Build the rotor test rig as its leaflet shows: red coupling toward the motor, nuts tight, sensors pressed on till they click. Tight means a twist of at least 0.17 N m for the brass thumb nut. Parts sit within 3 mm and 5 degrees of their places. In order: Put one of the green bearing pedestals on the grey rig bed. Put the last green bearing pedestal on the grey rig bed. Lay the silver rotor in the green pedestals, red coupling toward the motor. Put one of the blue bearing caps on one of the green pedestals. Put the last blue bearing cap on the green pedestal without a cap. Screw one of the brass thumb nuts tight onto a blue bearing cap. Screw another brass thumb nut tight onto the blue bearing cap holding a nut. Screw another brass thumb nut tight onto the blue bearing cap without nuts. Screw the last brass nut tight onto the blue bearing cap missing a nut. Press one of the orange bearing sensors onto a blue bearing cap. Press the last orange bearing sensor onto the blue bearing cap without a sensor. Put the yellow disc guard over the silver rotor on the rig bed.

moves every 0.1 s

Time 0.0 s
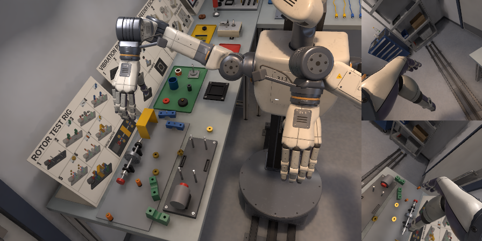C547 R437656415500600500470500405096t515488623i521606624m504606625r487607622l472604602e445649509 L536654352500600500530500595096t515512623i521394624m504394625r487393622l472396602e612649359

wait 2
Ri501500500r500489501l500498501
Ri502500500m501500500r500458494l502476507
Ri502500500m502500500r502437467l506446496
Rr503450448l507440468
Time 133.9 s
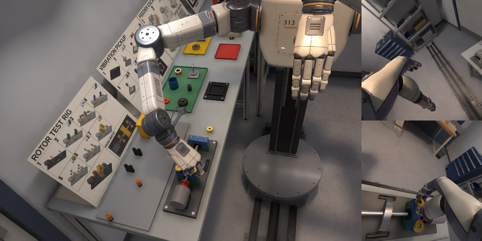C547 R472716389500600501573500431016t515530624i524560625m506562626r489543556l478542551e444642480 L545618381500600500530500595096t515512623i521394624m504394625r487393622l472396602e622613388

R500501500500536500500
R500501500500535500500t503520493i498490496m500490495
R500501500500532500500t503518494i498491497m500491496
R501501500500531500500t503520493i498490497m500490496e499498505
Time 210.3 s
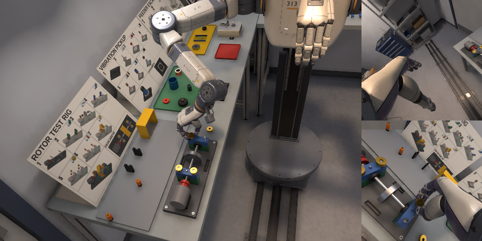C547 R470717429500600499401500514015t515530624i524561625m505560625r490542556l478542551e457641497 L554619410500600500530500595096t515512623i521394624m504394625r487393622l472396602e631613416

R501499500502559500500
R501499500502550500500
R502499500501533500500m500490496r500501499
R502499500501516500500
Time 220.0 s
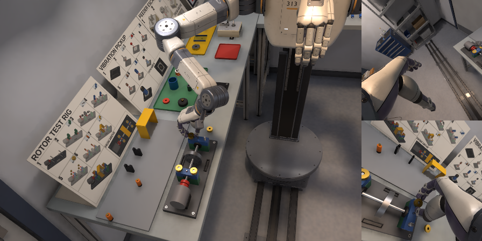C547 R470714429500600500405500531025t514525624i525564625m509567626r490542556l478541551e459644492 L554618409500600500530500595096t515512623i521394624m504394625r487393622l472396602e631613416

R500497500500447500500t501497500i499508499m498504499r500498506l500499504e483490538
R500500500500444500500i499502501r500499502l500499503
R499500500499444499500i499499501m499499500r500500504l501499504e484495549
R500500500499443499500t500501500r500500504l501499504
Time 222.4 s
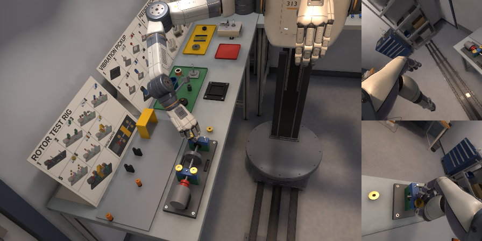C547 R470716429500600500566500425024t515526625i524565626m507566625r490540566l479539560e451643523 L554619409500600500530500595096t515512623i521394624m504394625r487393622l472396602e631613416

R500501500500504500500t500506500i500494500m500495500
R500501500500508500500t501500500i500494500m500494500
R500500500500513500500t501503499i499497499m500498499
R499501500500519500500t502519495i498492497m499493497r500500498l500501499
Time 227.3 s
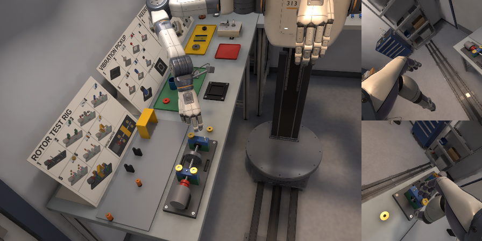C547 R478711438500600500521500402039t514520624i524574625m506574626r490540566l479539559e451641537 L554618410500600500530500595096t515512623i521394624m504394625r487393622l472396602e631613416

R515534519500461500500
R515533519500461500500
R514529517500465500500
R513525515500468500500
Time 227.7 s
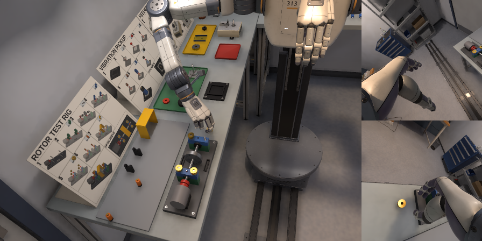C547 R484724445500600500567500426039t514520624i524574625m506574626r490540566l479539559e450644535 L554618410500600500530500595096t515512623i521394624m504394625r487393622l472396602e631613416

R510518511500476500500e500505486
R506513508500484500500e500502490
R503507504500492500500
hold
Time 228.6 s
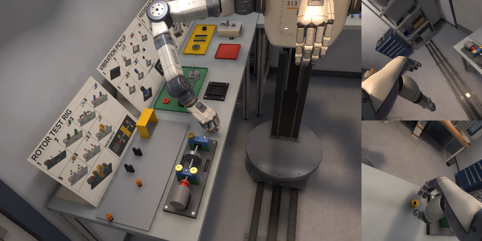C547 R488732450500600500584500446039t514520624i524574625m506574626r490540566l479539559e450646531 L554619409500600500530500595096t515512623i521394624m504394625r487393622l472396602e631613416

R502514504
R500509500
hold
R500500500
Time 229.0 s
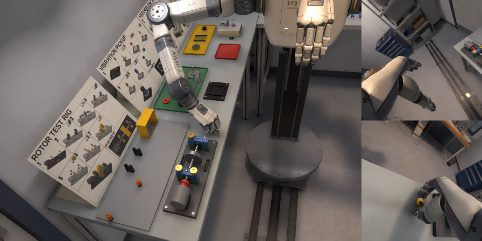C547 R488736451500600500584500446039t514520624i524574625m506574626r490540566l479539559e451647530 L554619409500600500530500595096t515512623i521394624m504394625r487393622l472396602e631613416

hold
hold
Rt501504500i500495500m501494499
hold
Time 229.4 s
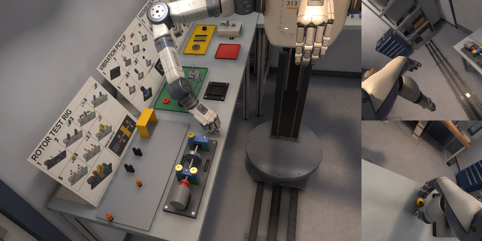C547 R488736451500600500584500446037t515520624i524573625m506572626r490540566l479539559e451647531 L554618410500600500530500595096t515512623i521394624m504394625r487393622l472396602e631613416

Rt500504500i500495500m500494500
Rt500504500i500495500m500495500
Ri500495500m500495500
Rt500503500i500495500m500495500
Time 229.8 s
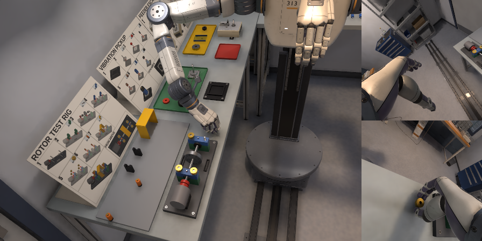C547 R488736451500600500584500446025t515525624i524566625m506565625r490540566l479539559e451647531 L554618410500600500530500595096t515512623i521394624m504394625r487393622l472396602e631613416

Rt500504500i500495500m500495500
Rt500504500i500495500m500495500
Rt500499500i500495500m500500499
Ri500494500
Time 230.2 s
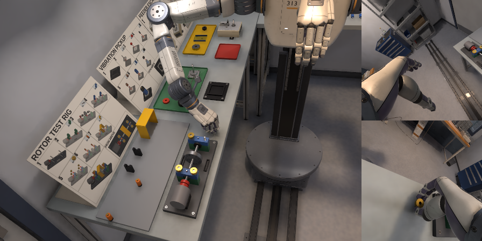C547 R488736451500600500584500446019t515527625i524560626m506561626r490540566l479539559e451647531 L554618410500600500530500595096t515512623i521394624m504394625r487393622l472396602e631613416

Rt500505499i500498499m500497499
R500499500t501513497i499497498m500494498r500501498l500500498
R500494499500498500500r500500497l501500497
R499486497500495500500t501513497i499496499m499494498r500500497
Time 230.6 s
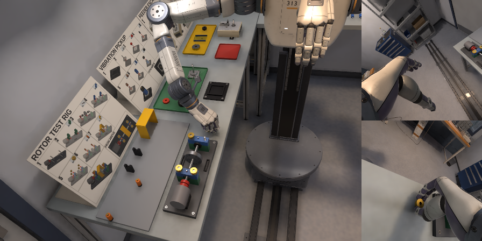C547 R488735451500600500584500446017t515528624i524559625m507561625r490540564l479539558e451647531 L554618410500600500530500595096t515512623i521394624m504394625r487393622l472396602e631613416

R498481492500486500500m499493498r500500497l501501497
R497479485500475500500i499495498r500500497
R497479479500466500500t501513497i499494498m500492497r500500497l500500498e503499459
R497479477500462500500t501514496r500500497l500500498e505496453
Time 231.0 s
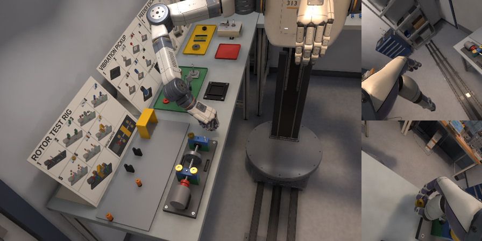C547 R487727446500600500597500474016t515529624i523559625m506561626r490540561l479540555e451647522 L554618410500600500530500595096t515512623i521394624m504394625r487393622l472396602e631613416

R497480477501462500500t501516496i499493498m500491496l500500498
R496479478501461500500t501517495r500501497l500501498
R496478478500461500500m499490496l500501498
R496479478500460500500e518495451
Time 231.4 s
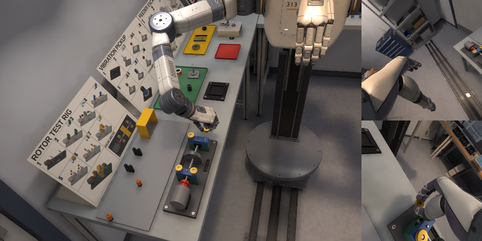C547 R485719437501600500596499528016t515529624i524559625m506561625r490541557l478541552e455646503 L554618410500600500530500595096t515512623i521394624m504394625r487393622l472396602e631613417

R497480478500461501500r499501499l500501499e521492450
R497479477501461501500e524491453
R497481478501463501500e525492457
R497484481500466501500r500502499e522493466
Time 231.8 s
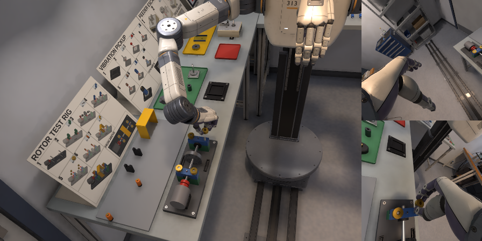C547 R484710429501600500569499573016t516529624i524559625m506560625r490542557l478542551e464642485 L554619409500600500530500595096t515512623i521394624m504394625r487393622l472396602e631613416

R497492486500475501500e517495476
R498504493500486501500
R499510498
hold
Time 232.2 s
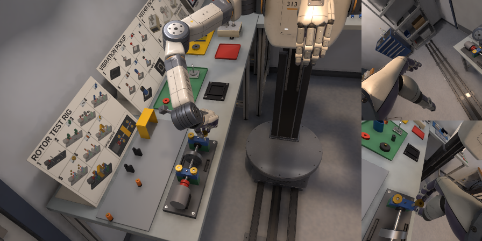C547 R483710425501600500550500587016t516529624i524559625m506560626r490543556l478542551e468642478 L554618409500600500530500595096t515512623i521394624m504394625r487393622l472396602e631613416

hold
hold
hold
R500501500
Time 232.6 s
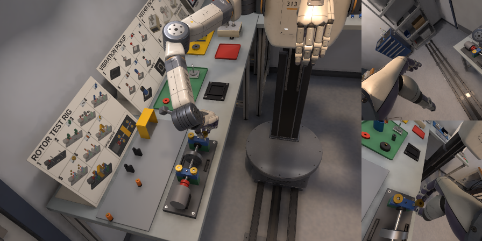C547 R483711425500600500550500587016t516529624i524559625m506560626r490543556l478542551e468642478 L554618410500600500530500595096t515512623i521394624m504394625r487393622l472396602e631613416

R499504501
R499506501500499500500
R500506501
R501506500
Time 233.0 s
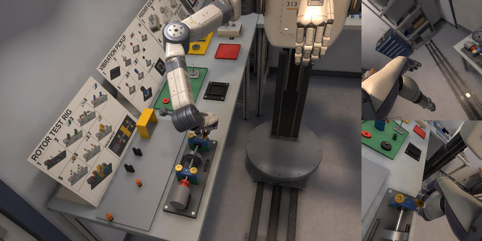C547 R483712425500600500549500587016t516529624i524559625m506560626r490543556l478542551e468643478 L554618410500600500530500595096t515512623i521394624m504394625r487393622l472396602e631613416

R500506500t500516495m500490495
R500506500
R500506500
R500506500
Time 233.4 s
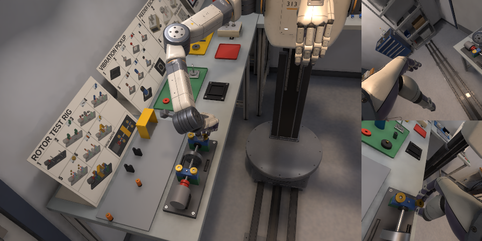C547 R483715425500600500549500587016t515529624i524559625m506560625r490543556l478542551e469645478 L554618410500600500530500595096t515512623i521394624m504394625r487393622l472396602e631613416

R500505500
hold
R500500499
hold
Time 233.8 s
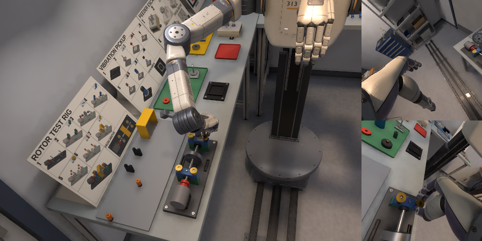C547 R483715426500600500549500587016t516528624i524558625m506560625r490543556l478542551e469645478 L554618410500600500530500595096t515512623i521394624m504394625r487393622l472396602e631613416

hold
hold
hold
hold
R501500499500510500500t499520494m500489495
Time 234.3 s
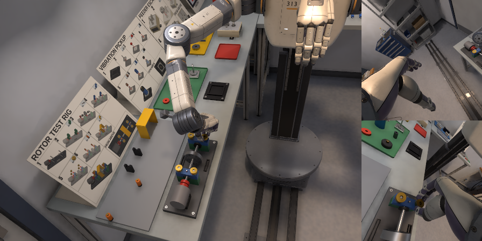C547 R483715425500600500549500587016t516529624i524558625m506560625r490543556l478542551e469645478 L554618410500600500530500595096t515512623i521394624m504394625r487393622l472396602e631613416

R501500499500522500500t500522493i498492497m500488495
R501500499500539500500
R502501500500551500500m499487494e479500532
R502501500500558500500
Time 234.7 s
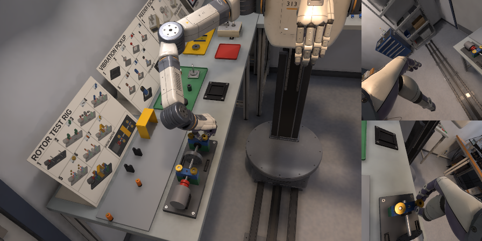C547 R483715425499600500589500546016t515529624i523558625m507560625r490543556l478542551e464646485 L554618410500600500530500595096t515512623i521394624m504394625r487393622l472396602e631613416

R502500499499560500500
R501500499499560500500e476497552
R501500499499560499500
R501500499499559499500e484491549
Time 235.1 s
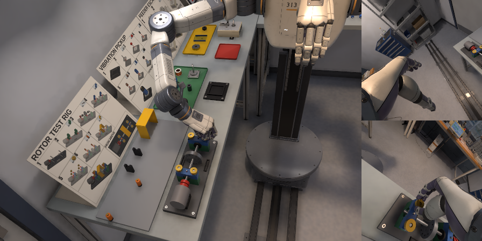C547 R484715425499600500594501466015t514528624i523558625m507560625r490543556l478542551e454645505 L554618410500600500530500595096t515512623i521394624m504394625r487393622l472396602e631614417

R501500498499557499500e489486540
R501500498500549500500
R500500499500539500500
R500501499500533500500
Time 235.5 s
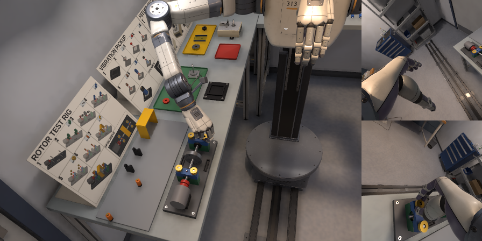C547 R484715425500600501555501417015t514528624i523557625m507560625r490543556l478542551e451640517 L554619410500600500530500595096t515512623i521394624m504394625r487393622l472396602e631613416

R500501499499531500500t503523493i499494498m498487494e500486505
R500500499500530500500
R500500499500530500500
R500501499500530500500
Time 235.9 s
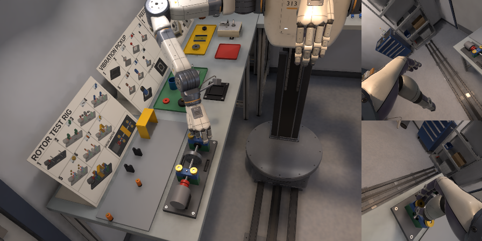C547 R484715425501600500517500401015t514529624i523557625m506560625r490543556l478542551e451636519 L554619410500600500530500595096t515512623i521394624m504394625r487393622l472396602e631613416

R500501499500532501500
R500501499501537501500e502503487
R500501499500543501500
R500501499500548501500
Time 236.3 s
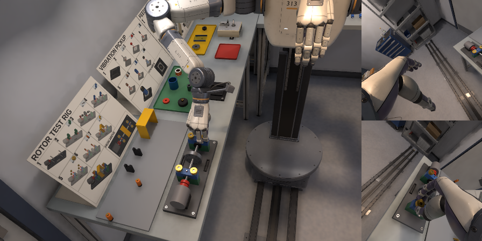C547 R484715424501600500464500407015t513529624i523558625m506561625r490543556l478542551e452637516 L554619410500600500530500595096t515512623i521394624m504394625r487393622l472396602e631613416

R499501499500554501500e510504459
R499501499501558500500t504521493m500485493
R499501499501561501500e519505446
R499501499502561501500
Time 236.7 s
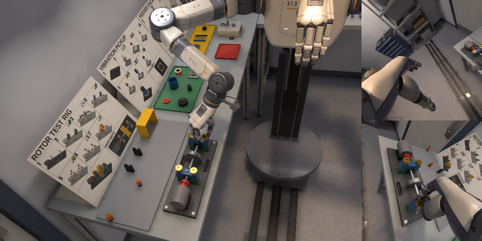C547 R483715424501600499408500460015t514529624i523558625m508561625r490543556l478542551e456639499 L554618410500600500530500595096t515512623i521394624m504394625r487393622l472396602e631613416

R500501500502561501500e524508450
R500501500501556500500
R501501500501549501500
R501501500502536500500
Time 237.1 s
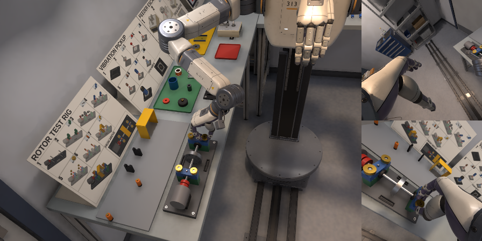C547 R483715424500600499405500531015t514530624i523558625m508561625r490543556l478542551e464643484 L554618410500600500530500595096t515512623i521394624m504394625r487393622l472396602e631613416

R502501500502518500500
hold
hold
R501499499501499500500t503516495i499494498m498488495
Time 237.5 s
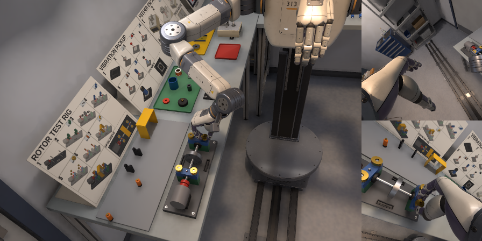C547 R483715424500600500408500540015t515530624i523558625m508561625r490543556l478542551e466644482 L554618410500600500530500595096t515512623i521394624m504394625r487393622l472396602e631613416

R501497499501496500500t501506499i500498500m499496499
R501495499500487500500t500499500i500501500m500501500e496490505
R501493499500476500500t499497500i500503500m501503500
R501493500500461500500t499495499i499504499m501504499
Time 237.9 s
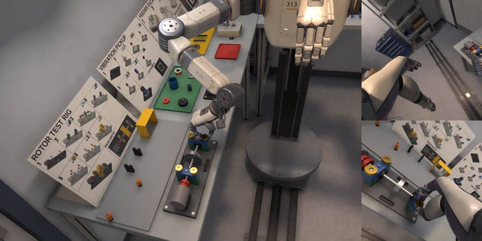C547 R483714424500600500402500517020t515527624i524561626m508564626r490543556l478542551e464641484 L554619409500600500530500595096t515512623i521394624m504394625r487393622l472396602e631613416

R501496501501449500500t499493500i500511500m500508499r500498503l500498504
R500498502500443500500t500496500i500509500m499507500r500499503l500499503e478490543
R500499501500441500500m499504500r500498506l501498506
R500500501500440500500r500499504l501500503e481494551
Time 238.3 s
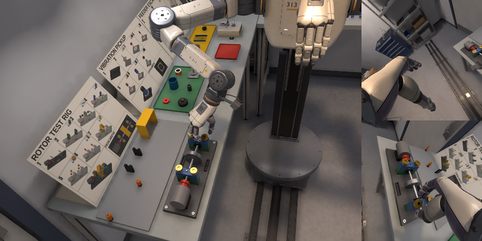C547 R483713424500600501418501443033t515523624i523571625m507571625r490541561l478540556e456638499 L554618410500600500530500595096t515512623i521394624m504394625r487393622l472396602e631614417

R500500501500441500500l500500503
R500500501499445500500r500500502l500500502
R499501501499449500500r500500502e493496536
R499500500499455500500r500500502
